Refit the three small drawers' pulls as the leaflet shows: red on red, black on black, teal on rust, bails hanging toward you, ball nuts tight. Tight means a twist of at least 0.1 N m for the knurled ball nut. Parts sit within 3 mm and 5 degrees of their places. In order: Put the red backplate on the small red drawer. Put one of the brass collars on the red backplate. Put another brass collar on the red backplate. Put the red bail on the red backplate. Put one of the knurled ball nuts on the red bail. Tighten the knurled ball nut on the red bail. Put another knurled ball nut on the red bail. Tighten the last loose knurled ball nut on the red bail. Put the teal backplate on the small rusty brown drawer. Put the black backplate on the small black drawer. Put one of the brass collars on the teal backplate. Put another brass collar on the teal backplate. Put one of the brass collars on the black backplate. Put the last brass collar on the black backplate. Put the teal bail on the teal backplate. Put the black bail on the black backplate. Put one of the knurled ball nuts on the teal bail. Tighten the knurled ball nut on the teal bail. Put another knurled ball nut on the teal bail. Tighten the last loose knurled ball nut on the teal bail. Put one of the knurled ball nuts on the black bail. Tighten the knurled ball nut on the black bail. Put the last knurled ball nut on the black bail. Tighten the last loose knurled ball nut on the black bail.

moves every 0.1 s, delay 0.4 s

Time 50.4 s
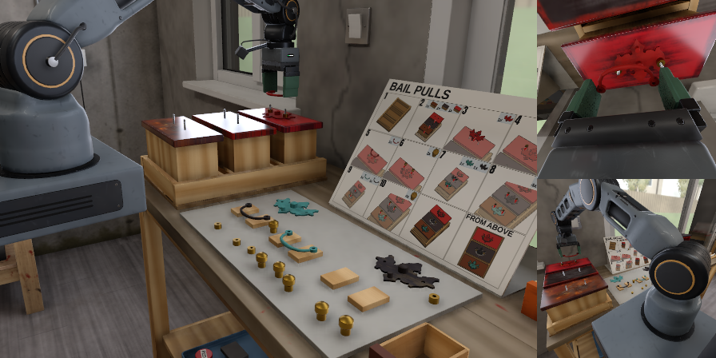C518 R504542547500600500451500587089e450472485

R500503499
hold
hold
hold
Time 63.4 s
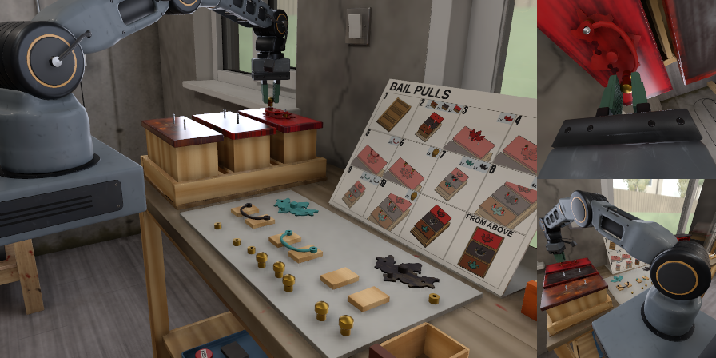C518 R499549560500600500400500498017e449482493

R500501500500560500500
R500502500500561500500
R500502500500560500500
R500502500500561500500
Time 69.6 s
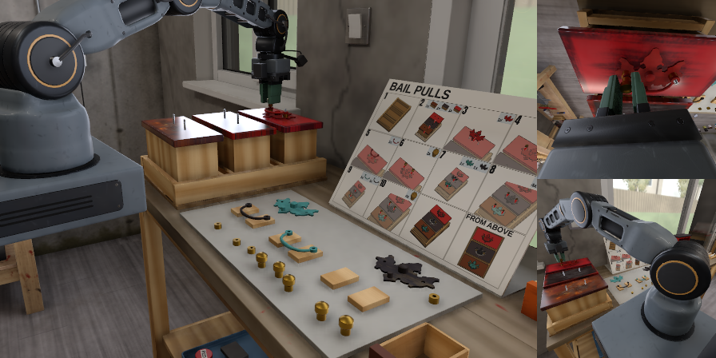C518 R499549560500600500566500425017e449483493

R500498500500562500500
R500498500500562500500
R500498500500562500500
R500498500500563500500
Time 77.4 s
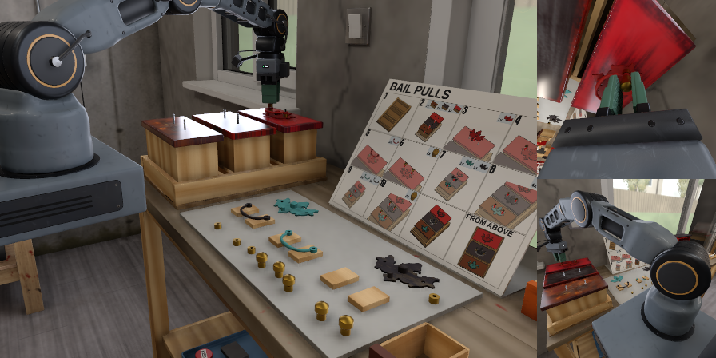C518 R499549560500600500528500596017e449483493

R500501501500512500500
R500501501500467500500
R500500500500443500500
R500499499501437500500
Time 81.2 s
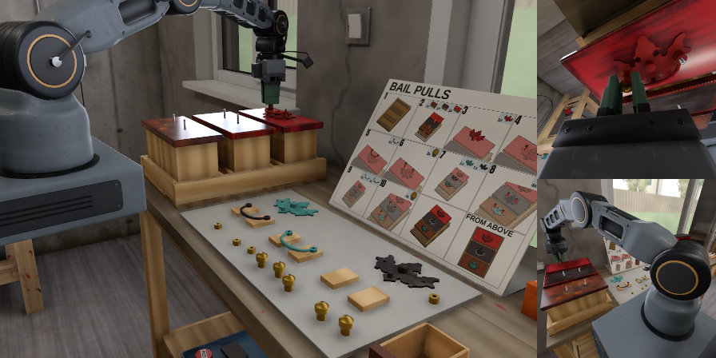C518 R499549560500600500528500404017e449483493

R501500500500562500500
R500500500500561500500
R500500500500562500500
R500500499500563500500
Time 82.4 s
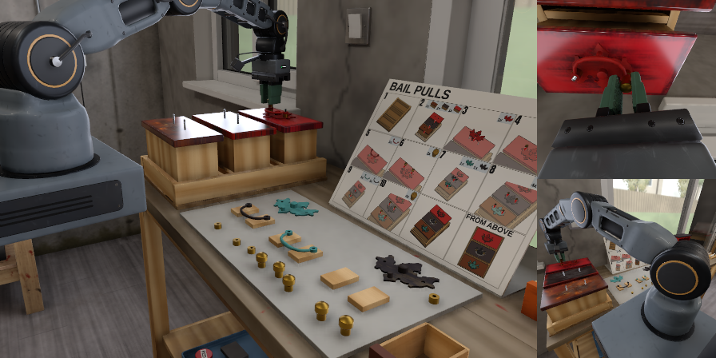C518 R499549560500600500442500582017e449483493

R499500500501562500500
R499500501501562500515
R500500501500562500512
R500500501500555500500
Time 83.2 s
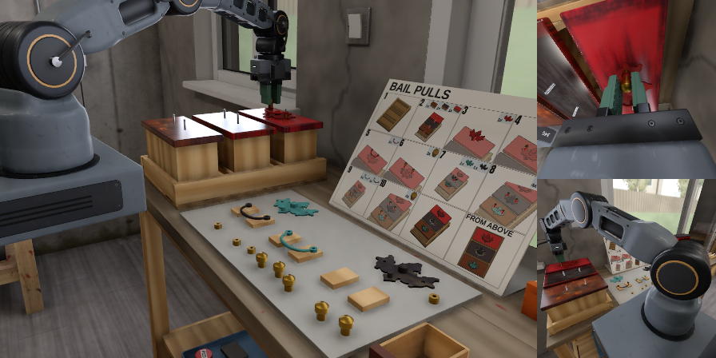C518 R499549560500600500592500538019e449483493

R500500500500438500500
R500500500500438500500
R500500500500438500500
R501500500500438500500
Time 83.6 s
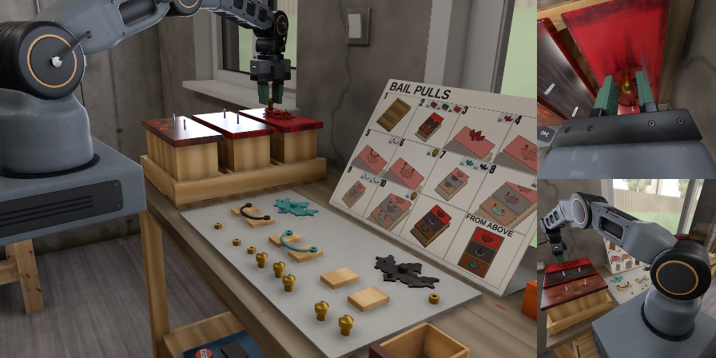C518 R499549560500600500581500559029e449483493

R501500500500438500500
R500500500500437500500
R500500500500437500500
R500500500500439500500
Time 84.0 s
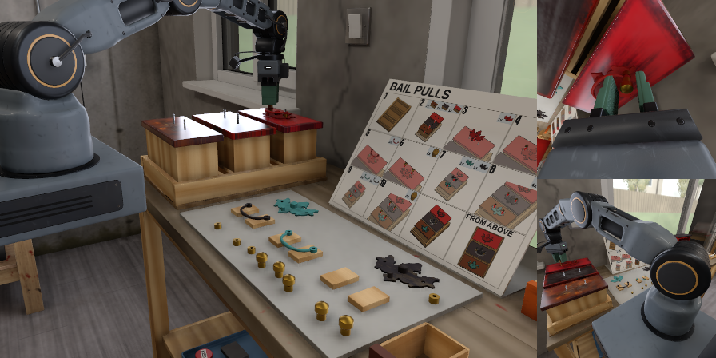C518 R498549560500600500504500600029e449483493

R500500500500439500500
R500500500500438500500
R500500500500438500500
R500500499500438500500
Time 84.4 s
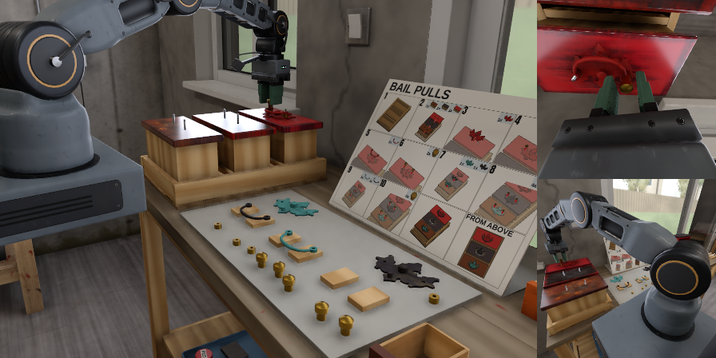C518 R499549560500600500424500565029e449483493

R500500499500437499500
R500500500500437499500
R500500500500438500500
R500500500500438500500
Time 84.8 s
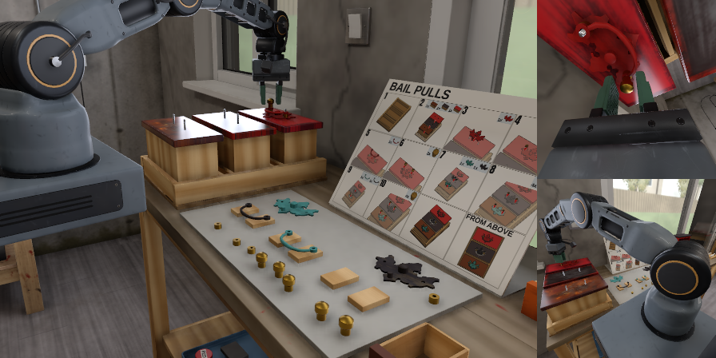C518 R499550560500600500402500482029e449483493

R500499500500437500500
R500499500500437500471
R500500500500439500500
R500500500500443500500
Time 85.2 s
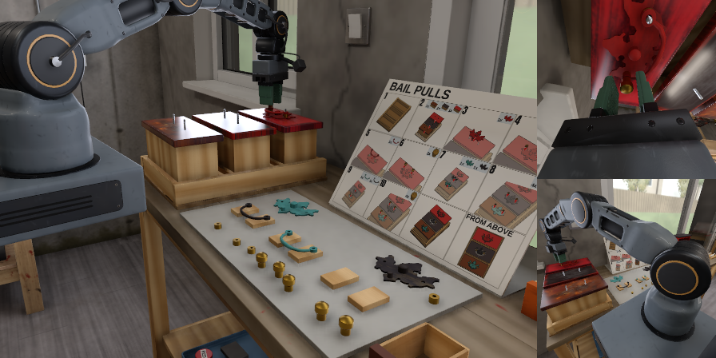C518 R499550560500600500443500418029e449483493

R500500500500463500500
R500500500500485500500
hold
hold
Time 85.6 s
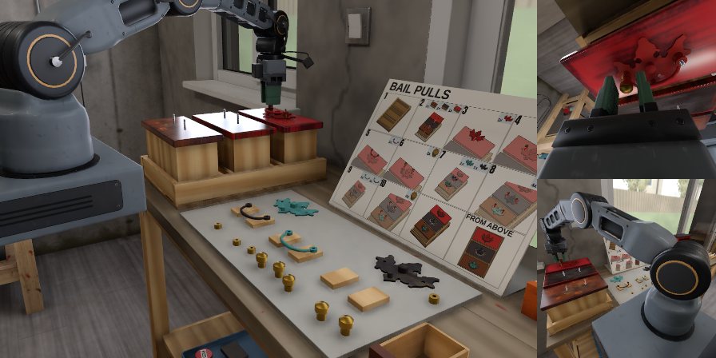C518 R499549560500600500540500408029e449483493

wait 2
R500500500500523500500
R500500500500546500500
R500500500500557500500
R500500499500557500500
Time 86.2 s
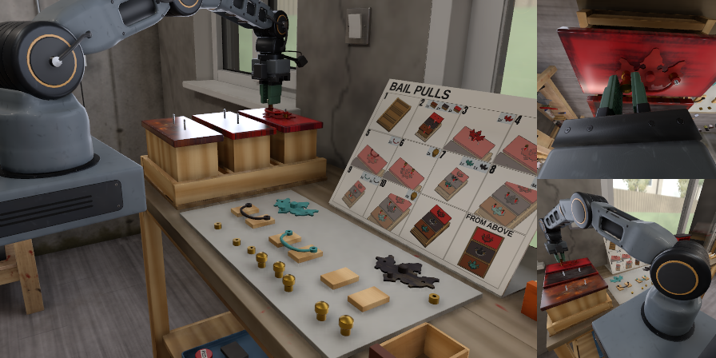C518 R499549560500600500568500426017e449483493

R500500499500558500500
R500500499500557500500
R500500499500557500500
R500500499500558500500
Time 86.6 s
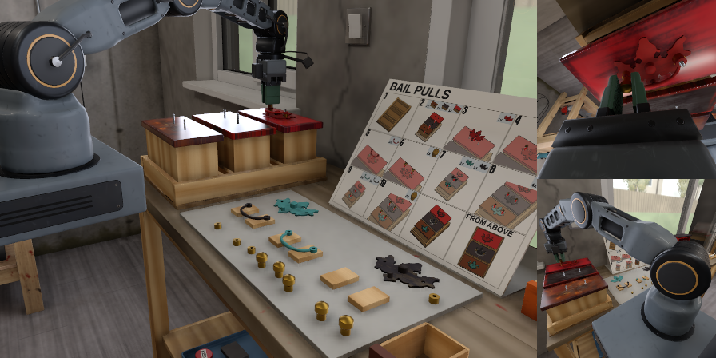C518 R499549560500600500522500402017e449483493

R500500500500558500500
R500500500500557500500
R500500500500557500500
R500500500500557500500
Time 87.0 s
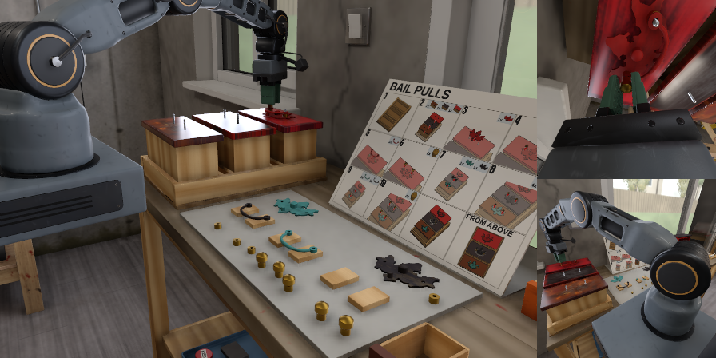C518 R499549560500600500443500418017e449483493

R500500500500558500500
R500500499500558500500
R500500499500557500500
R500500499500557500500
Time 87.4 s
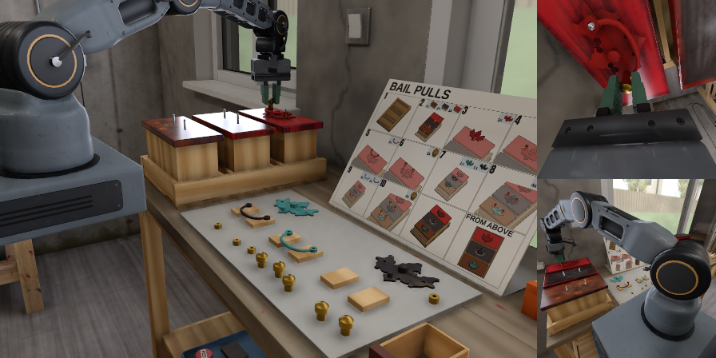C518 R499549560500600500403500477017e449483493

R500500499500557500500
R500501499500558500500
R500500500500558500500
R500500500500557500500
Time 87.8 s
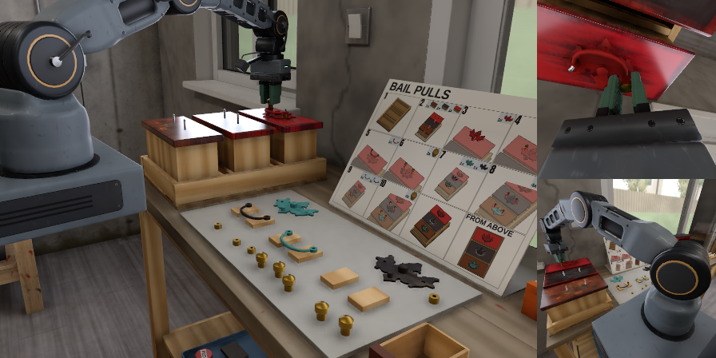C518 R499549560500600500424500565017e449483493

R500500500501558500500
R500500500501557500500
R500500500500557500500
R500500500500557500500
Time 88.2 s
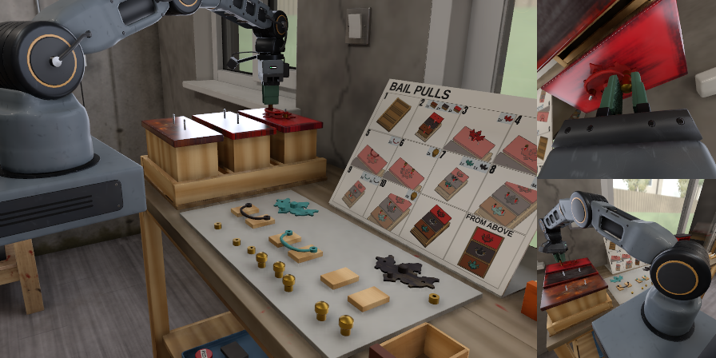C518 R499549560500600500486500599017e449483493

R500500500500558500500
R500501500500555500500
R500501499500535500500
hold
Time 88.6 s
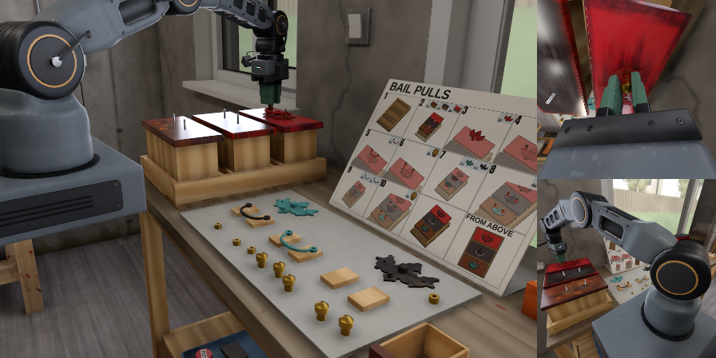C518 R499549560500600500571500570017e449483493

hold
hold
R500501500500515500500
R500500500500529500500
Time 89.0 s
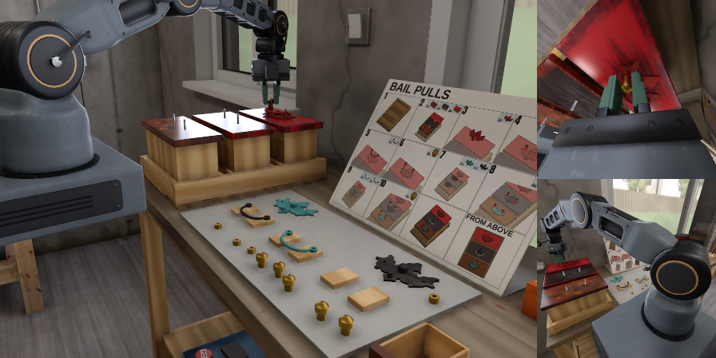C518 R499549560500600500600500507018e449483493

R500500500500535500500
R500500500500533500500
R500500500500522500500
hold
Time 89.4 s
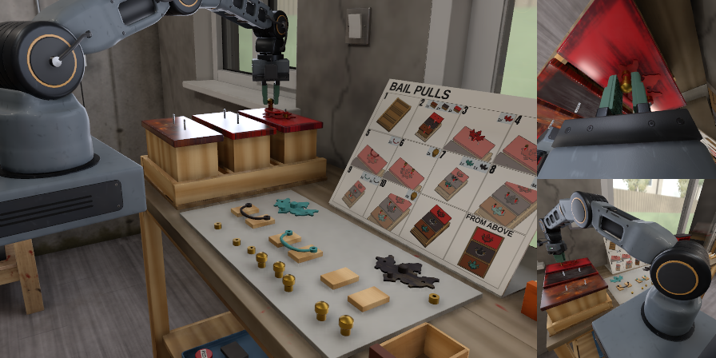C518 R499549560500600500600500498018e449483493

hold
hold
R500500500500500500515
R500500500500500500508
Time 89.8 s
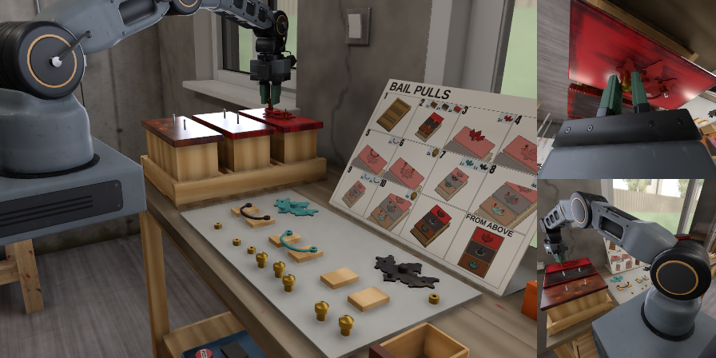C518 R499549560500600500590500456018e449483493

hold
hold
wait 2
R500498500
R500494500
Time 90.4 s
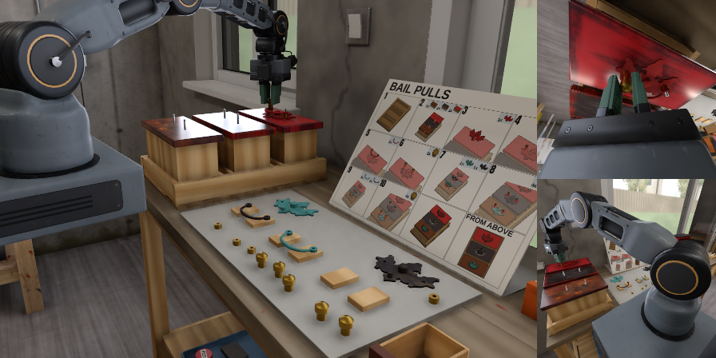C518 R499549560500600500590500455023e449483493

R500488495501497500503
R500484487500492500500
R500484474500485500500
R501487461500479500500
R501491448500475500500
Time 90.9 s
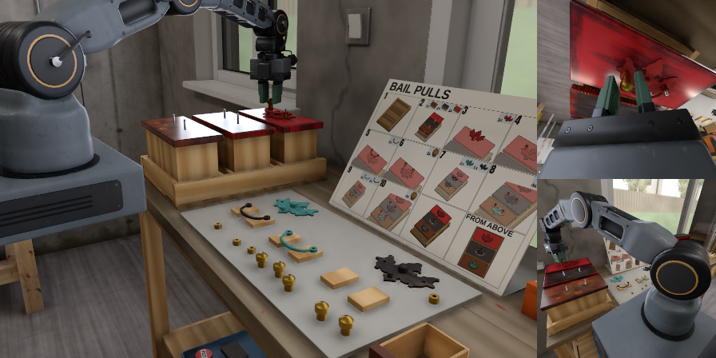C518 R499548560500600500590500455025e449483493

R502496440500472500500
R502499436500471500500
R502500436499471500500
R502500437499471500500
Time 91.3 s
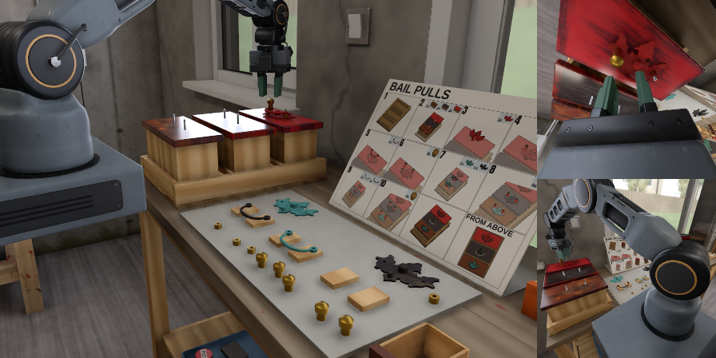C518 R499543550500600500597500474028e447470486

R502501436499471500500
R503501436499471500500
R502500435499471500500
R501500436499471501500
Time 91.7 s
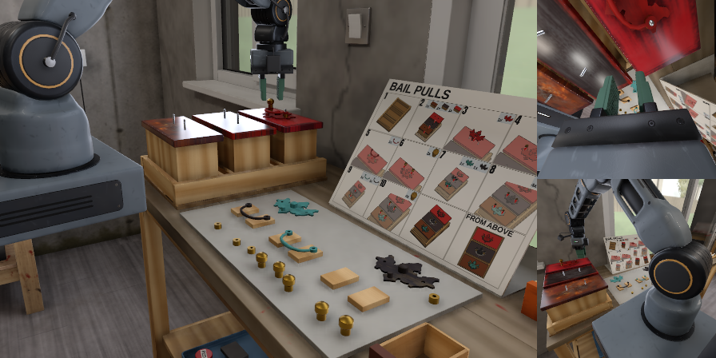C518 R499542524501600501599499514028e444454471

R501500436499471501500
R501505437499471500500
R501511437499471500500
R501519438500471500500
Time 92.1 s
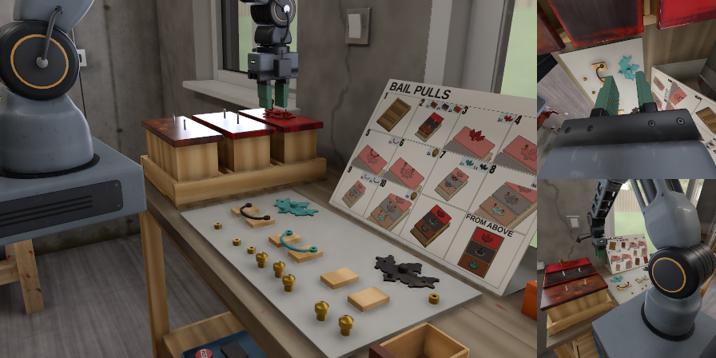C518 R499542501501600501587499549028e440445458

R503525440500471500500
R503528441499471500500
R502529442499471500500
R502529442499471500500
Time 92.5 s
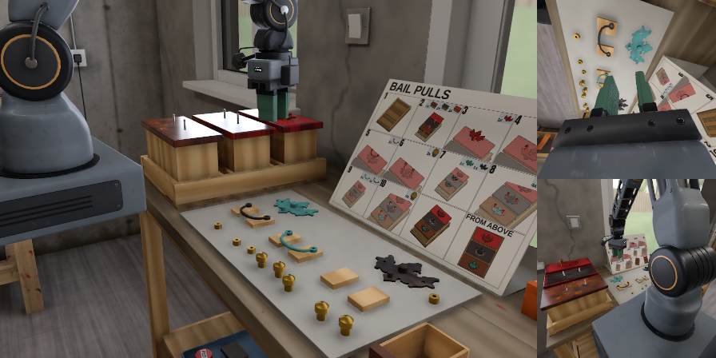C518 R499544471500600501555499584028e437441447

R503528441499471500500
R504528441499471500500
R504528442499471499500
R503530448499474499500
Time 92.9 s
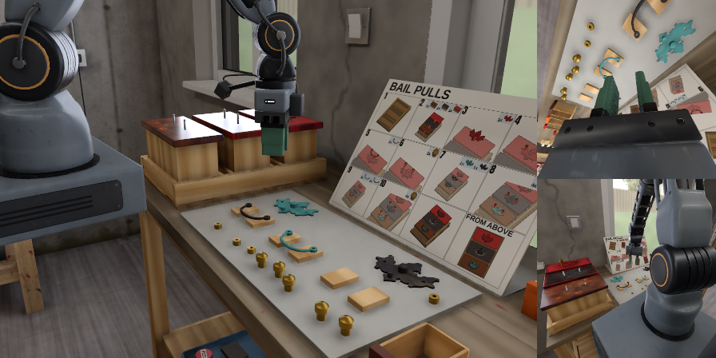C518 R499555447500600501516499599028e442442439

R502531457499479500500
R501530469499485500500
R501526482500491500500
R501519492
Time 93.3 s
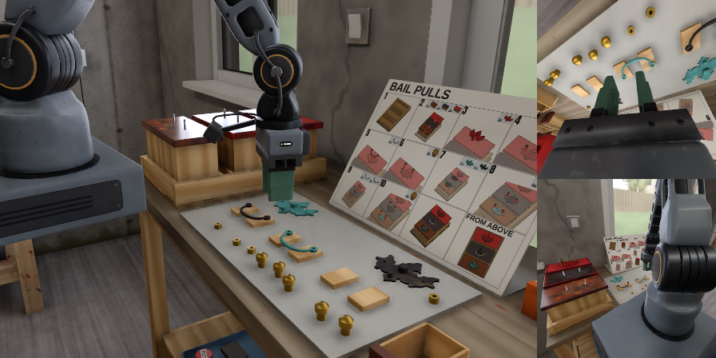C518 R499566423500600501474499597028e450448429

R501512498
R501505499
R500502500
hold
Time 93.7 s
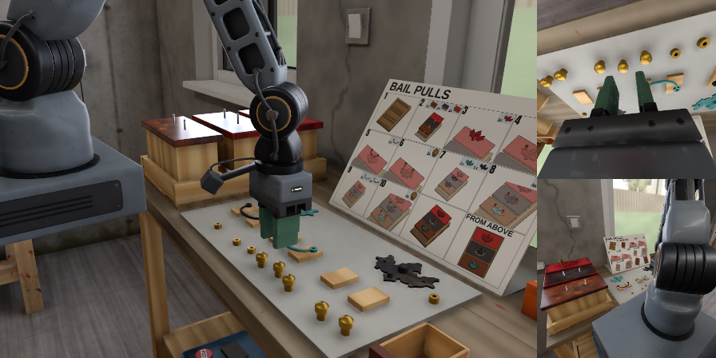C518 R499578409500600501453499588028e458455420

hold
R500504500
R499509499
R499514499
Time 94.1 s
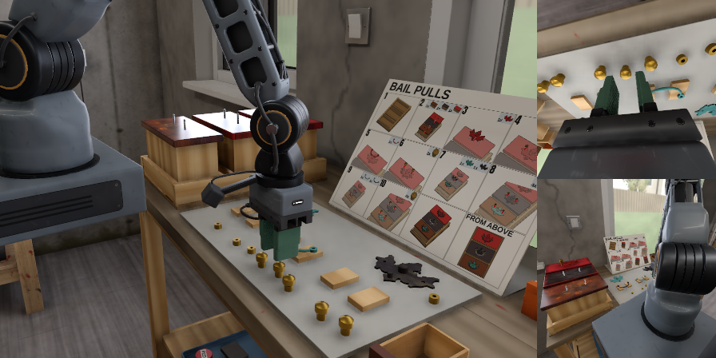C518 R499581409500600501452499588028e460457419

R499517499
R499514500
R500509500
hold
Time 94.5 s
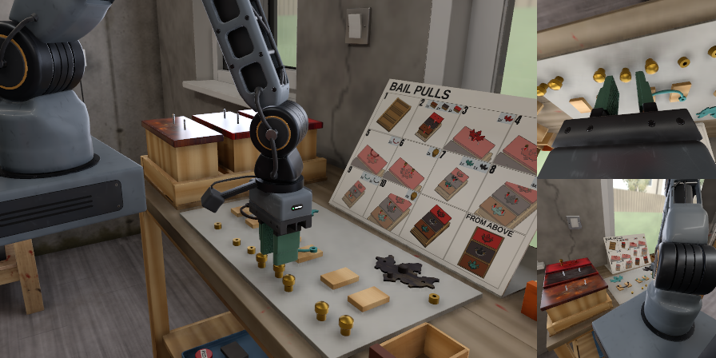C518 R499584408500600501452499588028e461458419

R500501500
hold
R500500500499500500472
hold
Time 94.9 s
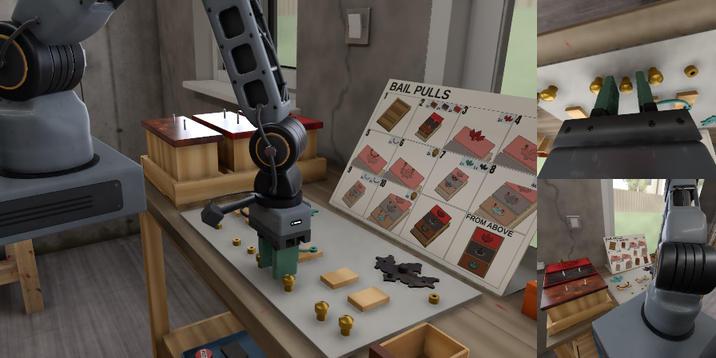C518 R499589408500600501452499588028e464462418

hold
hold
hold
hold
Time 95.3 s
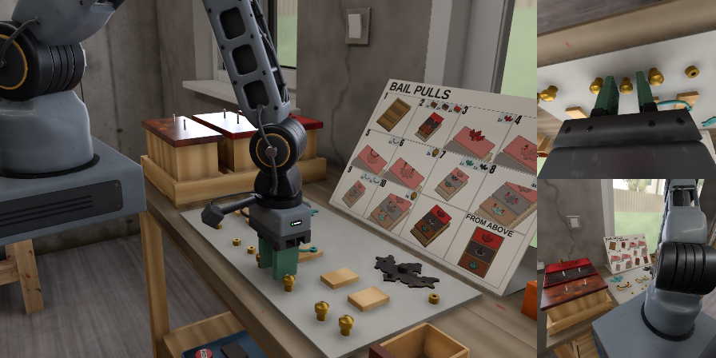C518 R499589408500600500452500588028e464462418

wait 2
R500496500
R500491501500498500500
R500483508500493500500
R501476518500487500500
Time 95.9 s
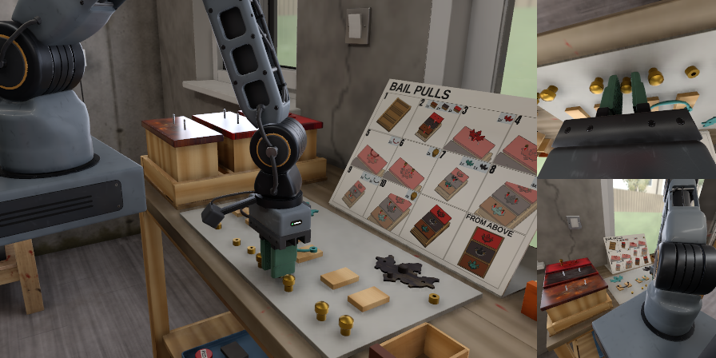C518 R499589408500600500452500588017e464462418

R502470534500477500500
R503468547500468500500
R503468556500461500500
R503469560501458500500
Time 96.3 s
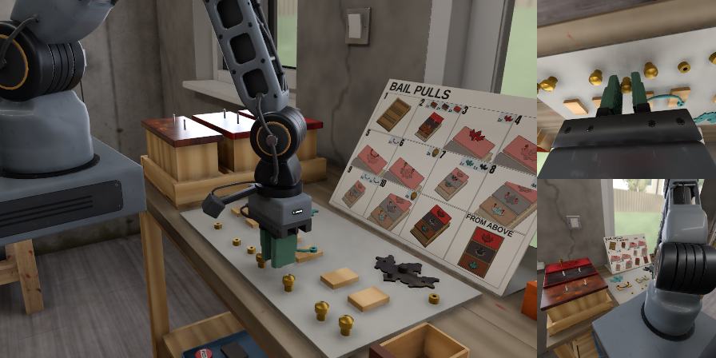C518 R499584410500600500447500585017e462460419

R503471561501458501500
R503472563501457501500
R503473562500457500500
R502473562501456500500
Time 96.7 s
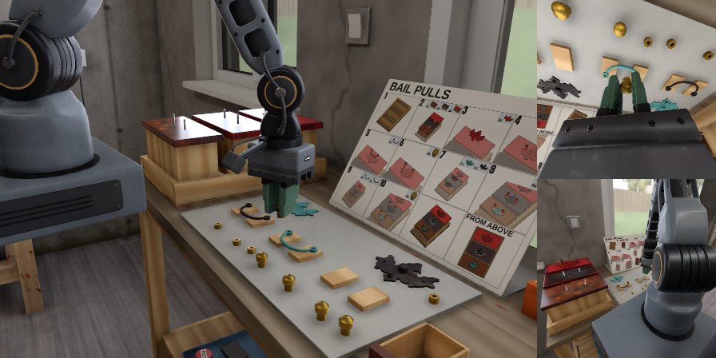C518 R501571430501600499414501551017e455451431

R502472561501457500500
R503471561501456500500
R504471561500457500500
R503472563500457501500
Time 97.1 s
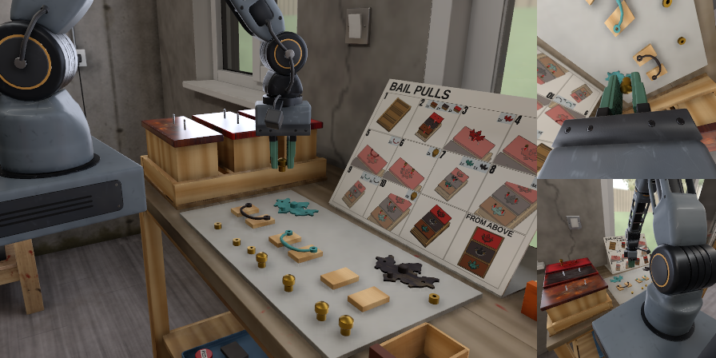C518 R502559456500600499400500491017e448446442

R504477565500457501500
R505482567501456500500
R504489566501457500500
R504494565501457500500
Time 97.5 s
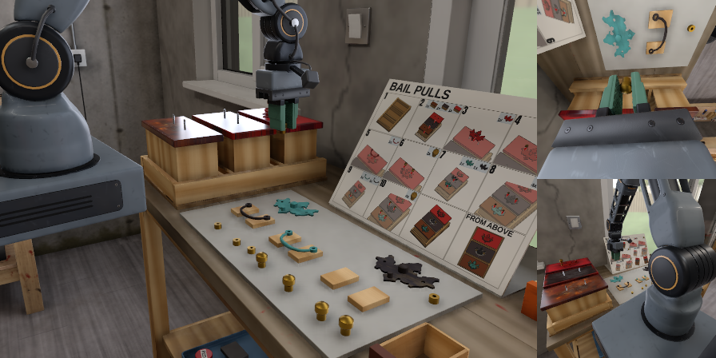C518 R504547481500600499424500435017e443445451

R504496566501457500500
R505497566501458500500
R504500562500459500500
R503504554500462500500
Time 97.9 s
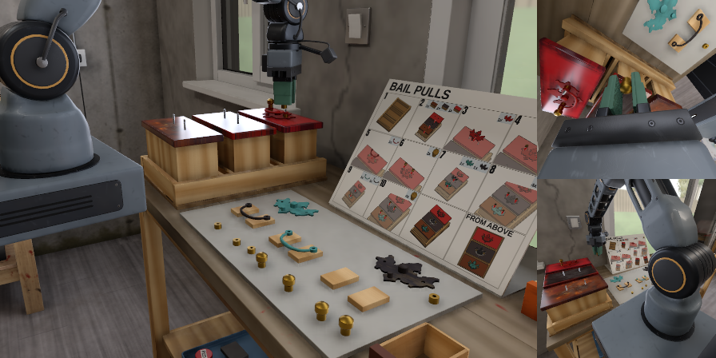C518 R506540508500600499477499403017e445450462

R502508539501471500500
R502509523501481500500
R501508510501490500500
R500507503
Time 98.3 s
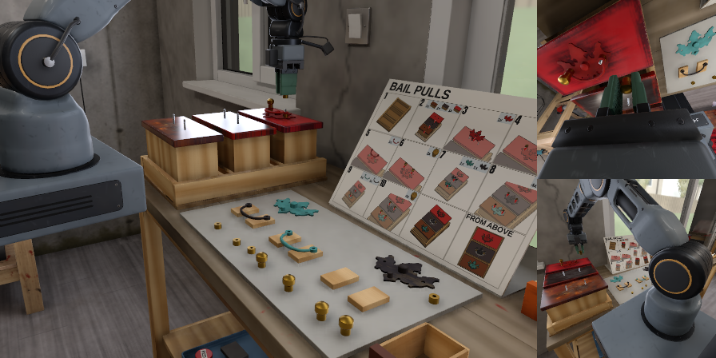C518 R508539535500600499537499407017e450462476

R500505500
R500504499
R500502499500500500500
hold
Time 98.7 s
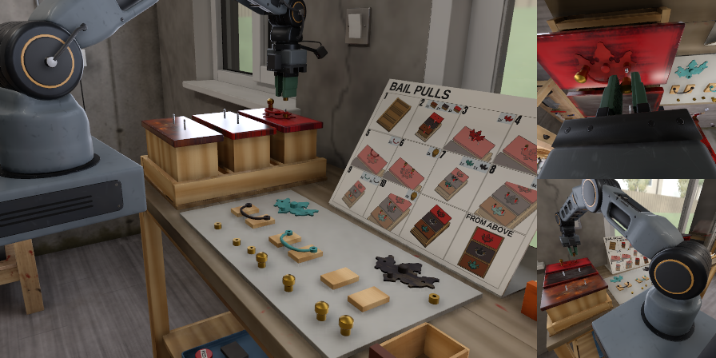C518 R508543544500600500559500419017e452472484

R500500500
hold
hold
R500503500
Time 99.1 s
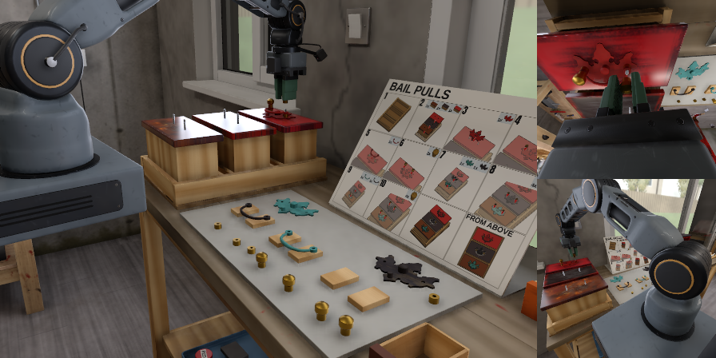C518 R508544543500600500559500419017e452472484

R500506499
R500508499
R500507500
R500506500
R500505500500502500500
R500505500500512500500
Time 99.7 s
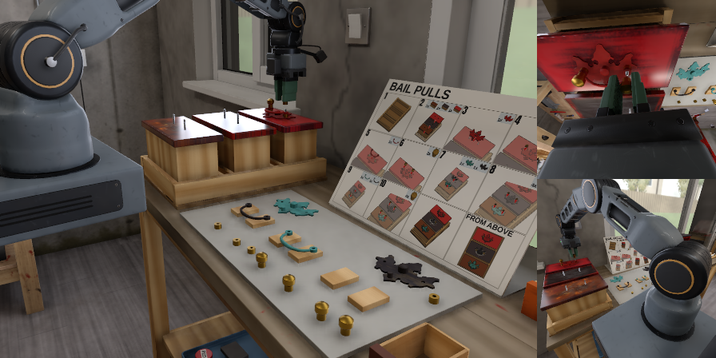C518 R508545543500600500559500419017e452473484

R500505500500524500500
R500503499500540500500
R500503499500553500500
R500503499500559500500
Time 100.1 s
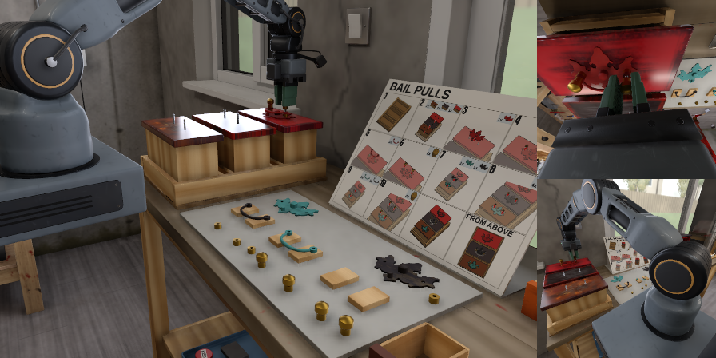C518 R508548543500600500558500419017e453473484

R500503499500561500500
R500503499500562501500
R500503499500561501500
R499503499500562500500
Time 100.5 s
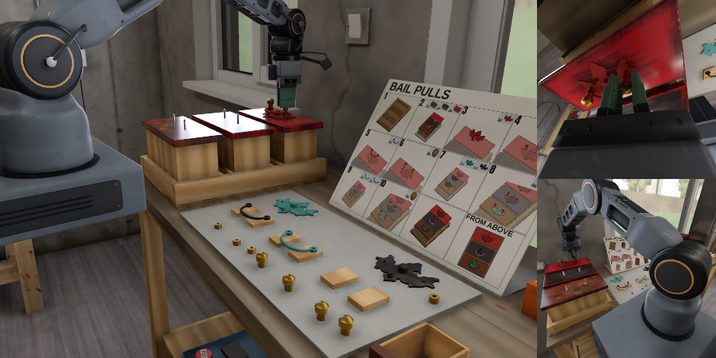C518 R508549543500600500509500400017e453474484

R499503499499561500500
R499503499500561501500
R499503499500561501500
R499503500500562501500
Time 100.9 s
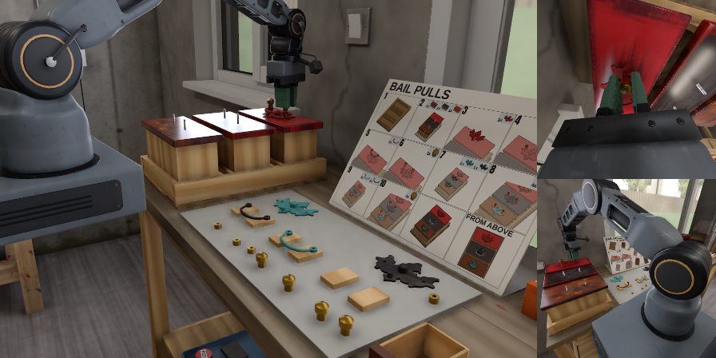C518 R508549543500600500437500422017e453474484

R499503500499562501500
R499503500500562501500
R499503500500560500500
R499503500500561500500
